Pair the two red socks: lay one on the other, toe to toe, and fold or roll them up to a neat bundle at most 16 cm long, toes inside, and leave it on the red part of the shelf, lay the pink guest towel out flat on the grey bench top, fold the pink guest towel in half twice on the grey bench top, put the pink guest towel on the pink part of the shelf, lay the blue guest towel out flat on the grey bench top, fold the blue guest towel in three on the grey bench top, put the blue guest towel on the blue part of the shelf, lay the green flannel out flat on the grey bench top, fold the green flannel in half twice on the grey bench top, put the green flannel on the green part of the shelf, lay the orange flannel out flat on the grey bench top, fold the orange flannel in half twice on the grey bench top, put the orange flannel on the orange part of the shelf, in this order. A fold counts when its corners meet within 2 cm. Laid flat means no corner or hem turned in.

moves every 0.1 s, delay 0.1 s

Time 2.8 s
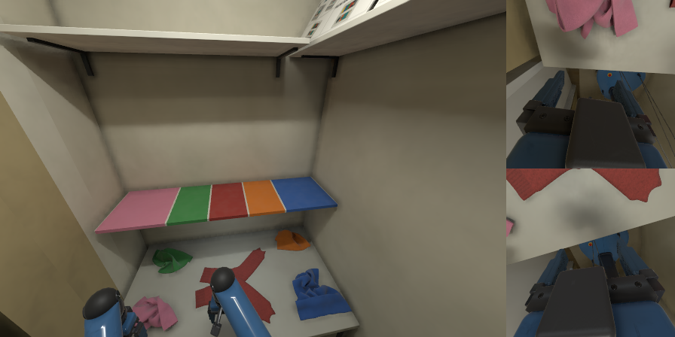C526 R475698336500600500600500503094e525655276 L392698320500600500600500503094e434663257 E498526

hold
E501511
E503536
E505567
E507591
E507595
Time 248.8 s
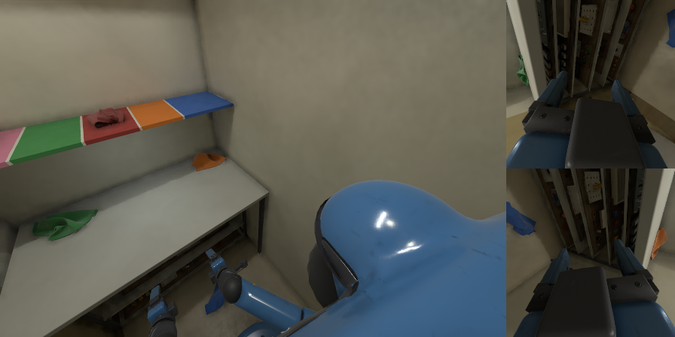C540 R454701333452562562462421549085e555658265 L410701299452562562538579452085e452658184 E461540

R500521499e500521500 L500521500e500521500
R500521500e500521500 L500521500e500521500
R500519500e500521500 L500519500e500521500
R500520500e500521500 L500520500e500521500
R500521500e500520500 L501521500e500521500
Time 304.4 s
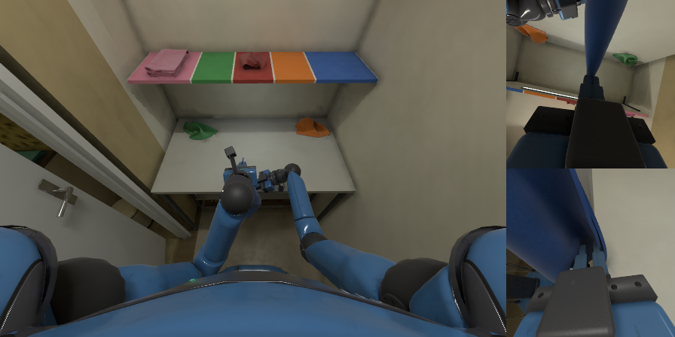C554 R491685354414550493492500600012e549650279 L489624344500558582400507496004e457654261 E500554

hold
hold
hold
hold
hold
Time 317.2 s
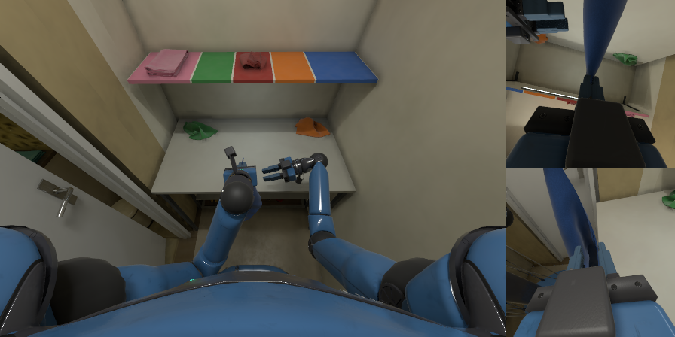C554 R510657354405531492492500600030e556650280 L489624344500558582400507496004e457654261 E500554

hold
hold
hold
hold
hold
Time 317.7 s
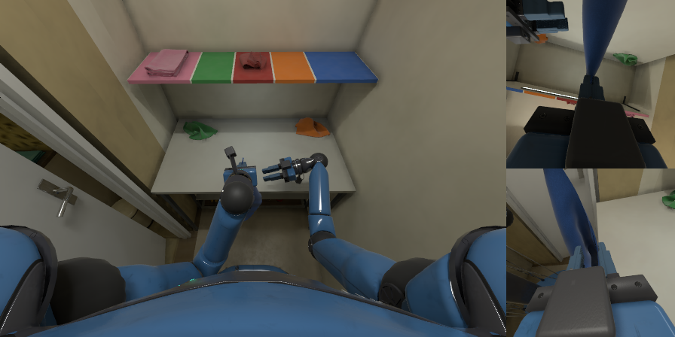C554 R510657354405531492492500600030e556650280 L489624344500558582400507496004e457654261 E500554

hold
hold
hold
hold
hold
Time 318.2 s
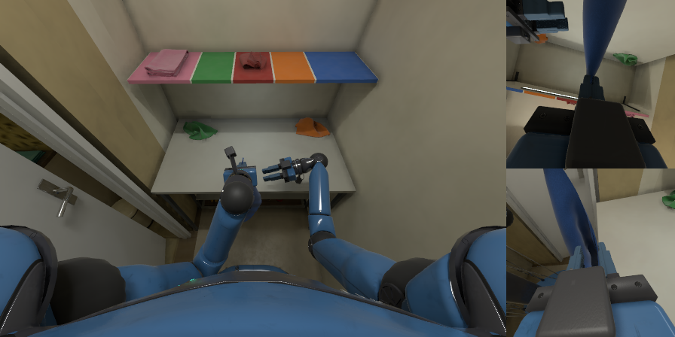C554 R510657354405531492492500600030e556650280 L489624344500558582400507496004e457654261 E500554

hold
hold
hold
hold
hold
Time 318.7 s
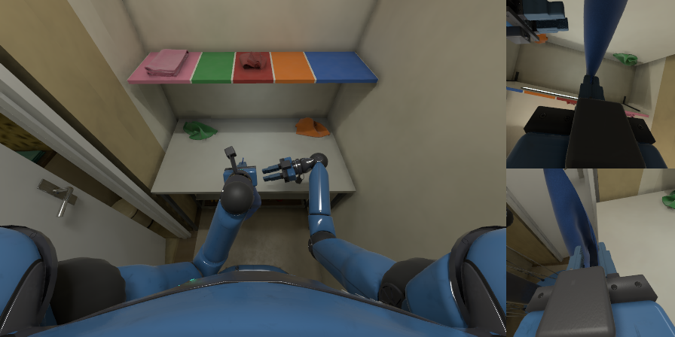C554 R510657354405531492492500600030e556650280 L489624344500558582400507496004e457654261 E500554

hold
hold
hold
hold
hold
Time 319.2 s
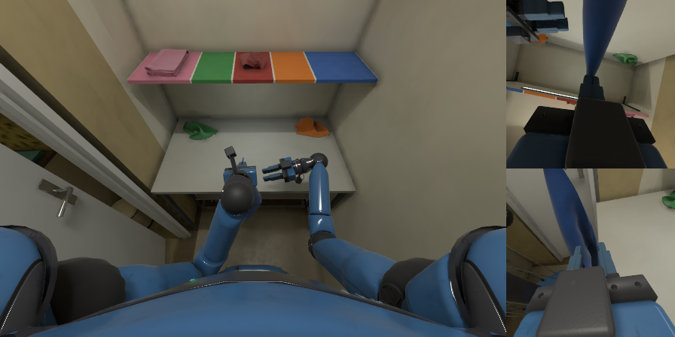C554 R510657354405531492492500600030e556650280 L489624344500558582400507496004e457654261 E500554

hold
hold
hold
hold
hold
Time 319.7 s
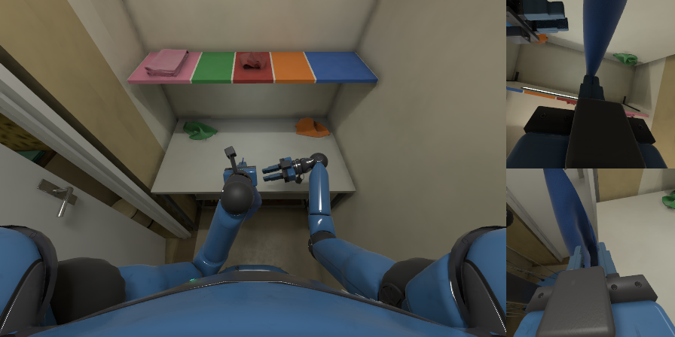C554 R510657354405531492492500600030e556650280 L489624344500558582400507496004e457654261 E500554

hold
hold
hold
R506501499500501500505 L500499500
R514502499500501500506 L501497500501500501500
R521504498500502499500 L501495500502499501500
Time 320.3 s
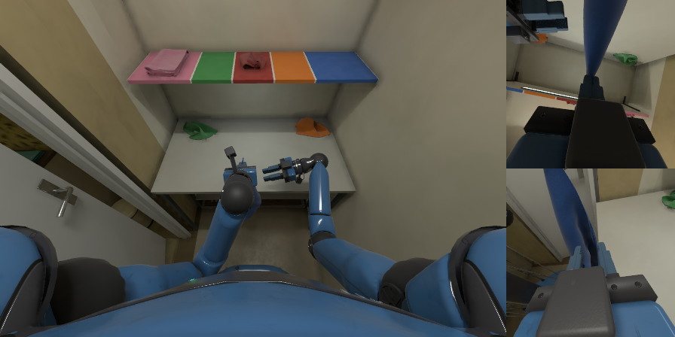C554 R512657354405531493493500600030e557650280 L489624344500557582400507496004e457654261 E500554

R526505498500503499511 L502494500502499501500
R528507499500503499500 L502491500502499501500
R527507499500503498504 L502489501502499501500
R524507499500503498500 L502488502502499501500
R519507500500503499500 L502487502502499502500
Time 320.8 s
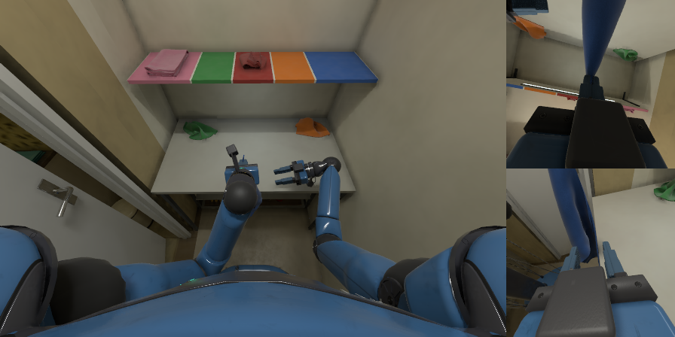C554 R526661354406533499498500600044e561650278 L490620344498554584400505494004e460653263 E500554

R514508500500502499500 L502485502504499501500
R511509500 L501483502505499501500
R510510500500501500500 L501480503506499501500
R509510500500501500503 L502478504507498501500
R507510500500501500500 L502476504507498500500
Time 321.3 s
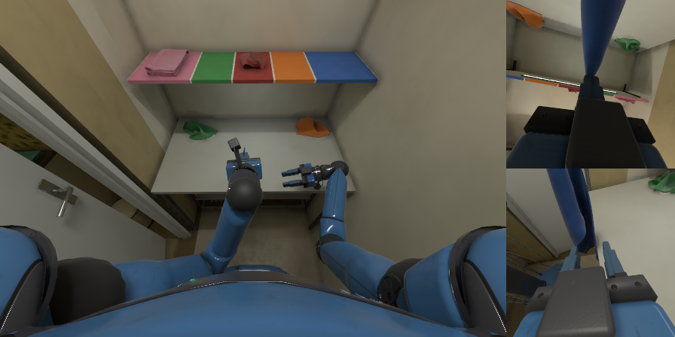C554 R533666354406534501502500600044e563650277 L491610346495547588400504492004e466652267 E500554

R506510501500501500504 L502474504506499500500
R506512502 L502470504506499501500
R505512502500501500500 L502468504506499501500
R504512501 L502469505506499501500
R502512500500501499500 L502472505506499501500
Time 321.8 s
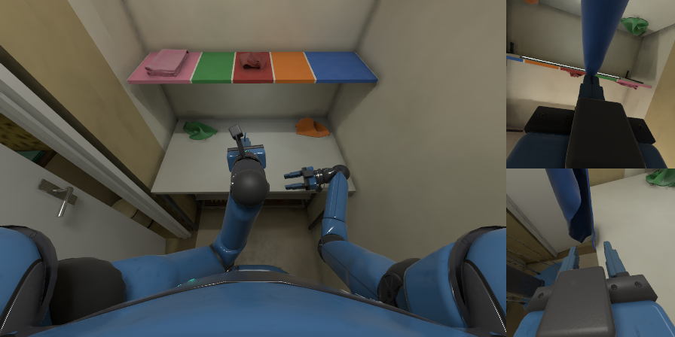C554 R536672354406534503503500600048e564650278 L492595348492537593401505490004e475647274 E500554

R501509501 L502477504505499500500
R501507501500501500504 L501482503503499500500
L500490501
hold
L500499500
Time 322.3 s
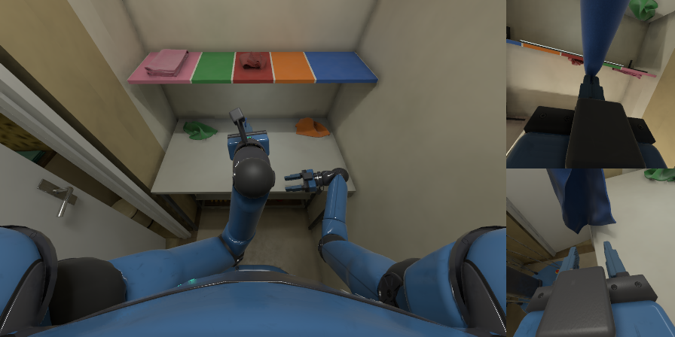C554 R537676355406534504504500600053e564650278 L493586350491531595401505489004e480643278 E500554

hold
hold
hold
hold
R500500500500500500503
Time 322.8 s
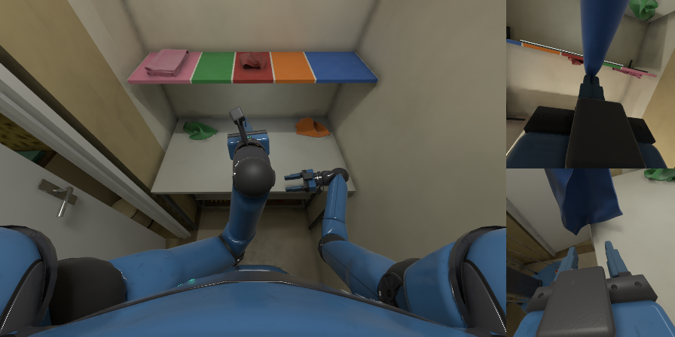C554 R537676355406534504504500600052e564650278 L493585350491531595401505489004e480643278 E500554

hold
hold
R500500500500500500497
hold
hold
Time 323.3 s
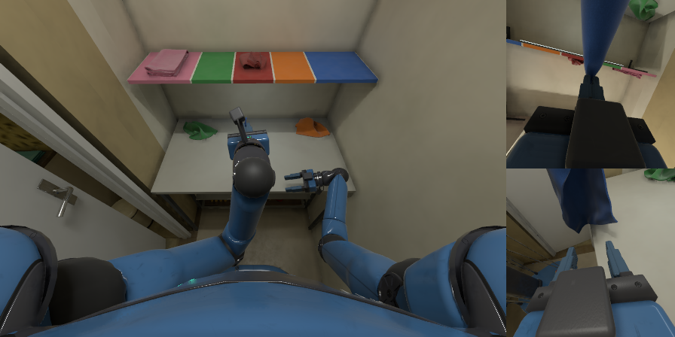C554 R537676355406534504504500600055e564650278 L493585350491531595401505489004e480643278 E500554

hold
R499499499
hold
hold
hold
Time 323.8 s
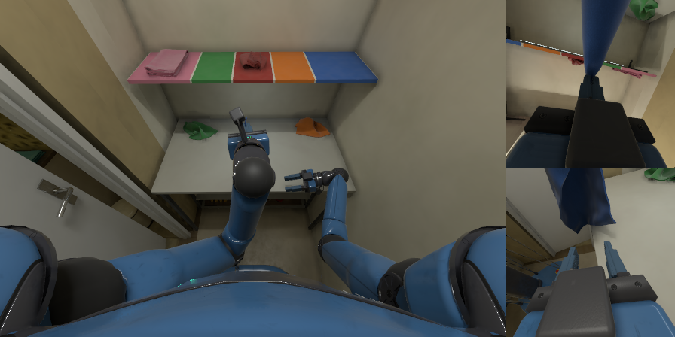C554 R537676355406534504504500600050e564650278 L493585350491531595401505489004e480643278 E500554

hold
hold
hold
hold
hold
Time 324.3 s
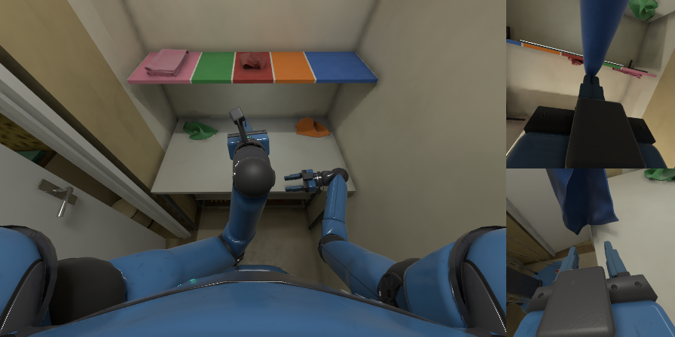C554 R537676355406534504504500600050e564650277 L493585350491531595401505489004e480643278 E500554

hold
hold
hold
hold
hold
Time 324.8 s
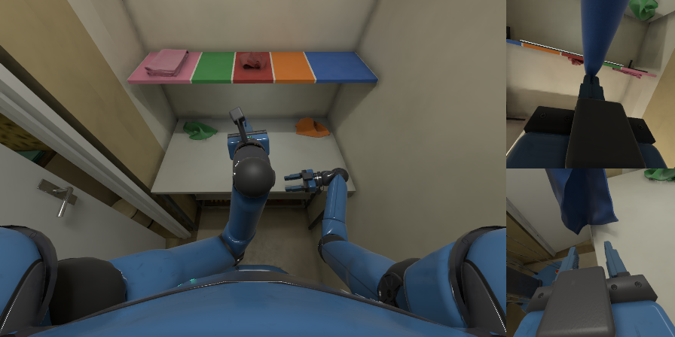C554 R537676355406534504504500600050e564650277 L493585350491531595401505489004e480643278 E500554

hold
hold
hold
hold
hold
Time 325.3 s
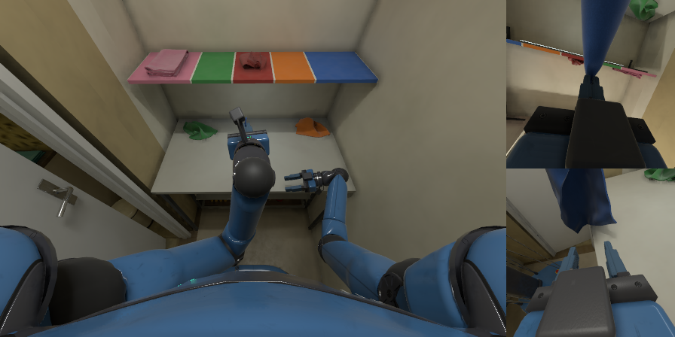C554 R537676355406534504504500600050e564650277 L493585350491531595401505489004e480643278 E500554

hold
hold
hold
hold
hold
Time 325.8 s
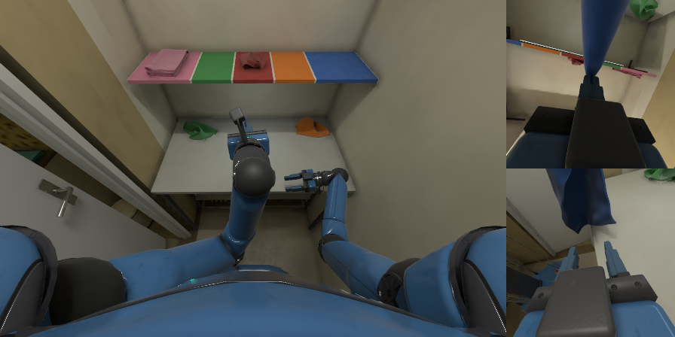C554 R537676355406534504504500600050e564650277 L493585350491531595401505489004e480643278 E500554

hold
hold
hold
hold
hold
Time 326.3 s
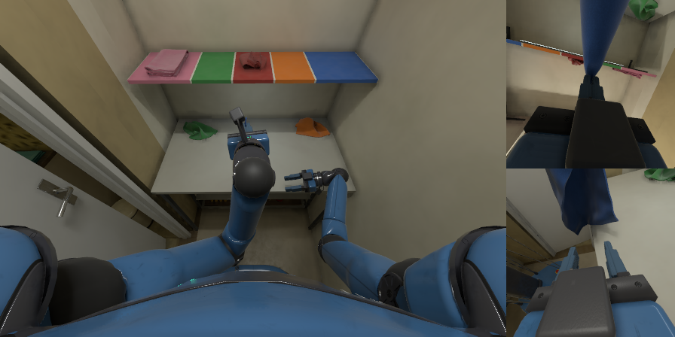C554 R537676355406534504504500600050e564650277 L493585350491531595401505489004e480643278 E500554

hold
R499494499500500501503
R498488498500501502496
R496482498501502502500
R494478497501502503492
R492475496500502504500
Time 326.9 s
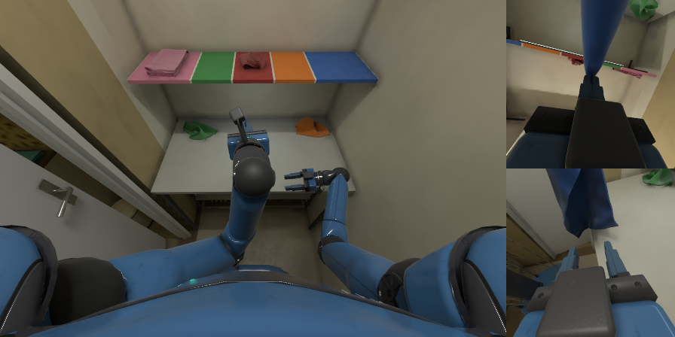C554 R535670354405532506506500600053e563651275 L493585350491531595401505489004e480643278 E500554

R492473496500503505490
R492472496500503505500
R492473496500503505500
R492472497501503506500
R492472497501503506496
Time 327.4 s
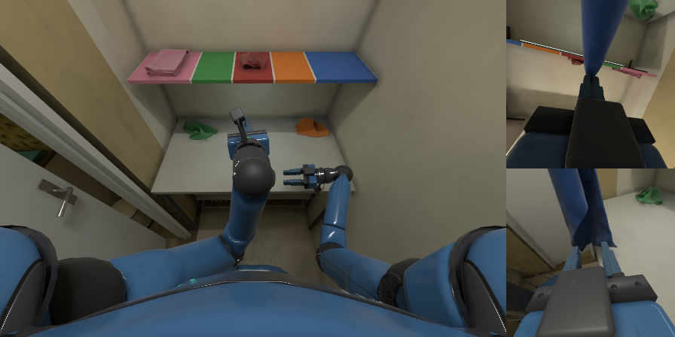C554 R531655352404524512512500599040e561653270 L493585350491531595401505489004e480643278 E500554

R492474498501503505500
R493477498501503505500
R494482498500503504500
R495487498500502503500
R497492499
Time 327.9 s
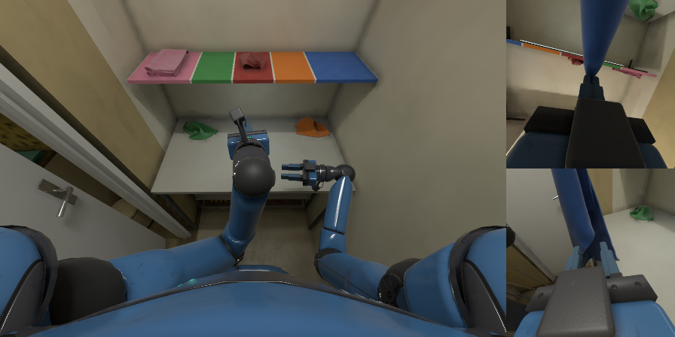C554 R527643351403515517518500598036e559654267 L493585350491531595401505489004e480643278 E500554

hold
hold
hold
hold
hold
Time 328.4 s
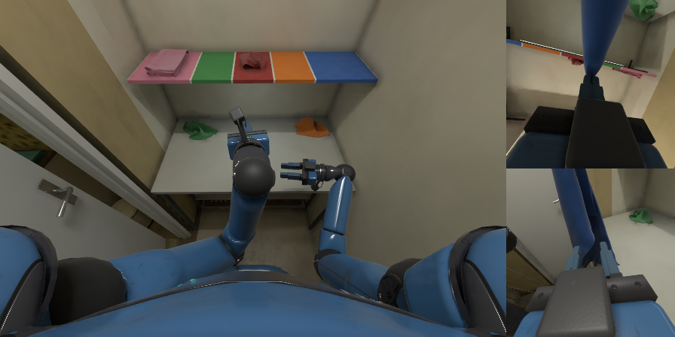C554 R527642351403514518518500598036e559654267 L493585350491531595401505489004e480643278 E500554

hold
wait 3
R496499501500499499503
R492498504500497498494
R488497507500494496500
R485496509500493495490 L499500500
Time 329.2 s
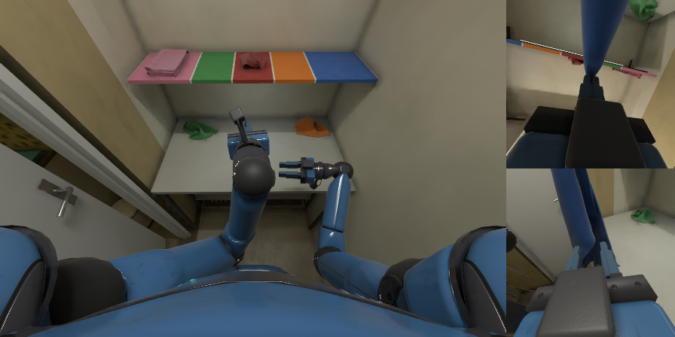C554 R524641353402517513513499599036e559653271 L493585350491531595401505489004e480643278 E500554

R482496510499492494500
R481495509499492494496
R483494509500492494500
R485495508500492494500
R487496506500494496500
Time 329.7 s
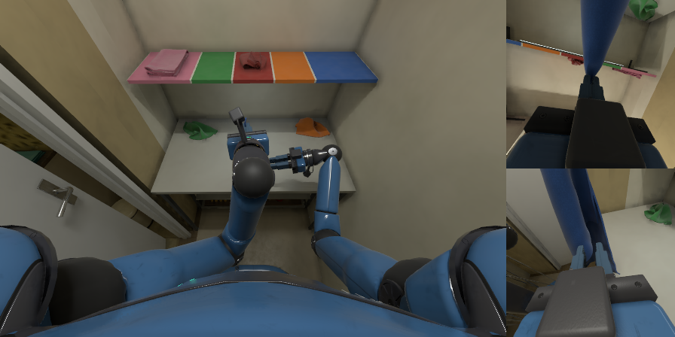C554 R514639358404528498498500600021e558648284 L493586350491531595401505489004e480643278 E500554

R491497504500496497500
R496499502500498498500
R499499500500499499503
hold
hold
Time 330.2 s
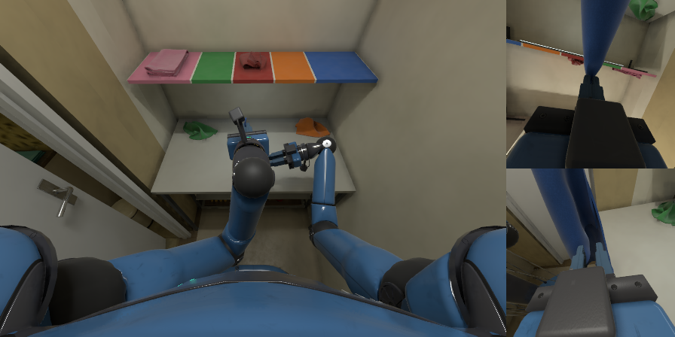C554 R512638359405531494493500600024e557646288 L493586350491531595401505489004e480643278 E500554

R500500500500500500496
hold
hold
R500500500500500500506
hold
hold
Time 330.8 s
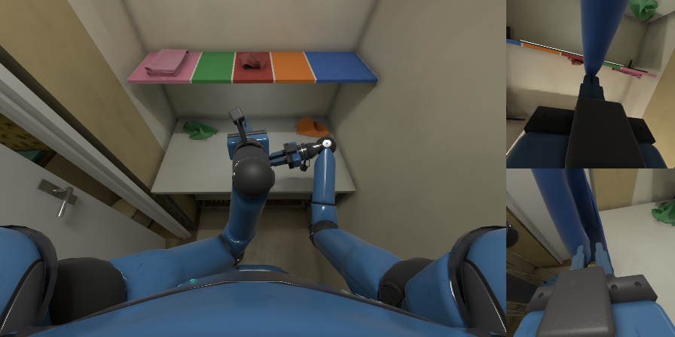C554 R512638359405531494493500600020e557646288 L493586350491531595401505489004e480643278 E500554

hold
hold
hold
R505502501500501500505 L499498504501501499500
R512505503500502500507 L497496509501503498500
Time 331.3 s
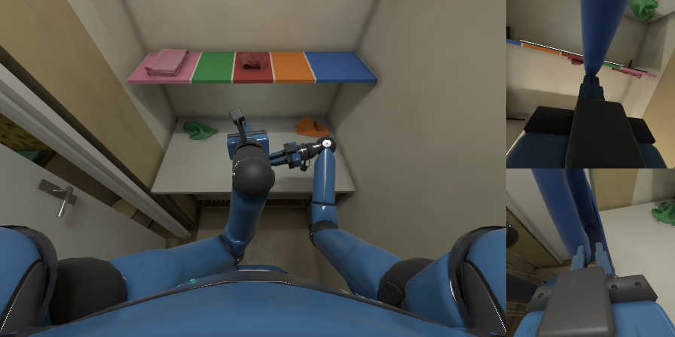C554 R513639359405531494494500600025e558646288 L493585351492531595401506489004e479643279 E500554

R517509504500503500500 L495495513501504497500
R521511506500503500505 L494494516501505497500
R522512508500503500500 L493493517501506496500
R521513509500504500506 L493492517500507495500
R516514509500504500500 L492492516500507495500
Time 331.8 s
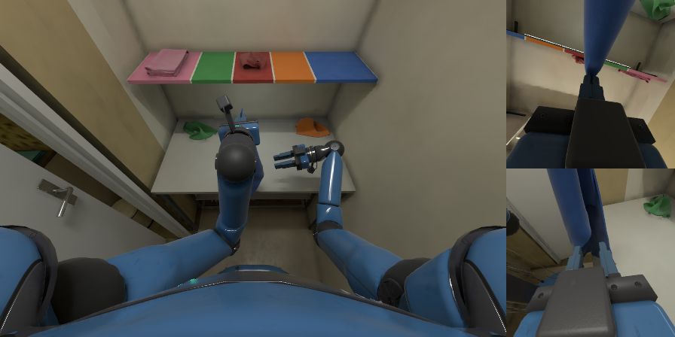C554 R523645363405531500500500600038e562646287 L490582359503531595401513499004e475641287 E500554

R512514510500504500503 L491493513501507495500
R507514511 L491494511501508496500
R503515510500500499503 L490495510500509496500
R500514511500499498500 L490496509500510496500
R499514512500499498500 L490496508499511496500
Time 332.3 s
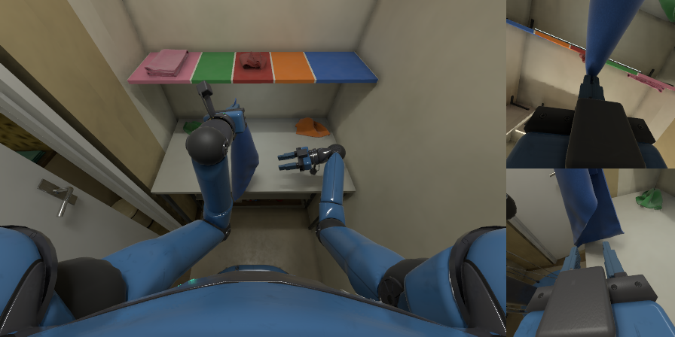C554 R527653369405532502502500600044e563644290 L485579366520529593403520514004e465640295 E500554

R499514512500499498500 L490495507499510497500
R499513513500499498505 L489495507499510497500
R499513513500499498500 L489496507499510497500
R498513514500499498500 L489496506500511496500
R497513515501499498500 L488496506500511496500
